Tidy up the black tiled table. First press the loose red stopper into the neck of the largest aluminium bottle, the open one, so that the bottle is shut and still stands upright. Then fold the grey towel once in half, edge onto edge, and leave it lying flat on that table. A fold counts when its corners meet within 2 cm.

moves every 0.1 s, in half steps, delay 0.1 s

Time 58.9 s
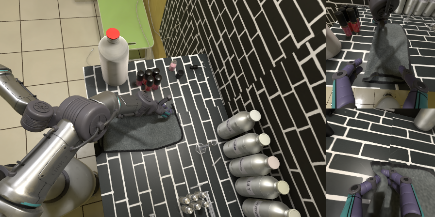C567 R538676317567572519544482412000t500497591i508506594m492508595e478606283 L478659298576562519524500403060t500536596i508465597m492465597e399631322

hold
L509506489
L519514475498502499500
L530522458496502500500
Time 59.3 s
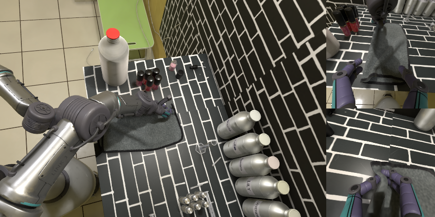C567 R538676317567572519544482412000t500497591i508506594m492508595e478606283 L479660297577561519524500403060t500536596i508465597m492465597e400631321

L538528449496500500500
L540532445494500498500
L537532446494502498500
L529534456
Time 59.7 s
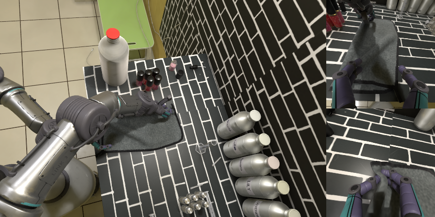C567 R538676317567572519544482412000t500497591i508506594m492508595e478606283 L487666286577562516524496403060t500536596i508465597m492465597e408634312

L520536467498500499500e515520458
L511532478e505520467
L504526489
L501520496
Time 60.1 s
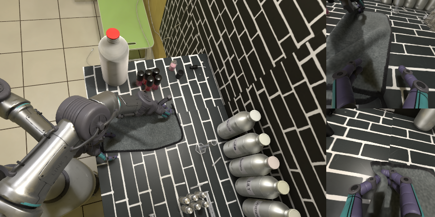C567 R538676317567572519544482412000t500497591i508506594m492508595e478606283 L491673280577562515523494403060t500536596i508465597m492465597e411638303

L498512499
L496504499
L494502498
L491502496
